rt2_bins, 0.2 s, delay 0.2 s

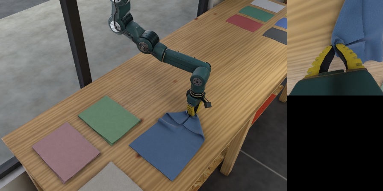R 410 50 29, -1 0 -100, -5 -100 0, 3. Base. Camera 843 -768 1026, -49 52 -70, 73 68 -1

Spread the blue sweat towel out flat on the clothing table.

0 114 159 128 129 129 130 247 128 128 128
